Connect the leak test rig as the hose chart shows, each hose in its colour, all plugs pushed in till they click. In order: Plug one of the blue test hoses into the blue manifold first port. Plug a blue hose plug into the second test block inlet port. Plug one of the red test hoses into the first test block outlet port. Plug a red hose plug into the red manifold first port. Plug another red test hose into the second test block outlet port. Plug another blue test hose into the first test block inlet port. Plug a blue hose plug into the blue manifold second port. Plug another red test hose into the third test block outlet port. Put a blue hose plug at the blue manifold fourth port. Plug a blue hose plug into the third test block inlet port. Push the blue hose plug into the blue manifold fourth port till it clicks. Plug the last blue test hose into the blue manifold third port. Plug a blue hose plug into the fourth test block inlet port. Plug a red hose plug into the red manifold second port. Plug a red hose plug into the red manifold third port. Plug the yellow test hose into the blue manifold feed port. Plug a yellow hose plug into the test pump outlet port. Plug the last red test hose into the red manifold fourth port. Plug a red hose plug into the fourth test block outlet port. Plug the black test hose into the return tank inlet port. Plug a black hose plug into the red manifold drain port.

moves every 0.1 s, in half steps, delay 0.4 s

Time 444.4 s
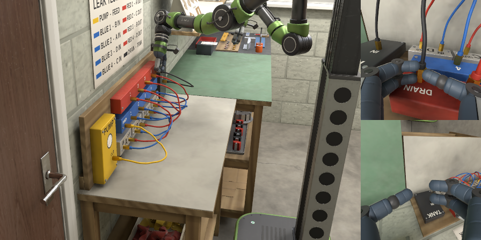C523 R568618765470590468497465406024t500479630i512520630m488520631e629602704 L477639706496598518479517404005t500511627i512490631m488488632e545567655

L508496492
L514496493
L515496491
hold
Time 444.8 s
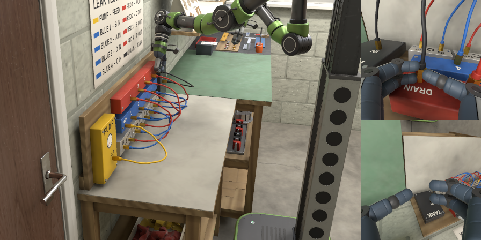C523 R568618765470590468497465406024t500479630i512520630m488520631e629602704 L477639706495598519479517404005t500511627i512490631m488488632e545567655

hold
hold
hold
hold
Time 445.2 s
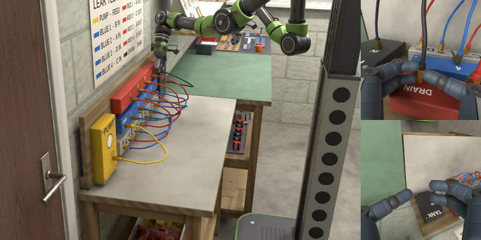C523 R567619765470590468497465406024t500479630i512520630m488520631e629602703 L477638706495598519479517404005t500511627i512490631m488488632e547570653

L504498495
L502498496t500492495i500508495m500509494
R503498497 Lt500497499i500503499m500503499
Lt500501500i500499500m500499500
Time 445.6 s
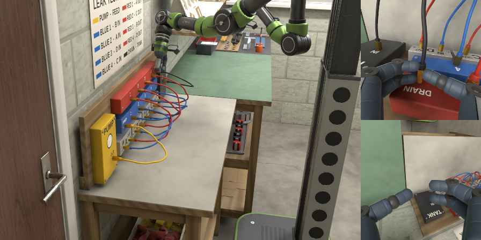C523 R568618765470590468497465406024t500479630i512520630m488520631e629602703 L477638706495598519479517404005t500511627i512490631m488488632e548571653

Lt500502500i500498500m500498500
L502498496t500504500i500496500m500496500
Lt500505500i500495500m500495500
Lt500508501i500492500m500493499
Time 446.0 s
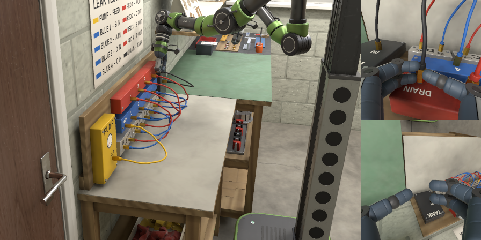C523 R568618765470590468497465406024t500479630i512520630m488520631e629602703 L477638706495598519479517404005t500511627i512490631m488488632e547570654

Lt500506502m500495499
Lm500497499
hold
L504496495t500501501m500500499
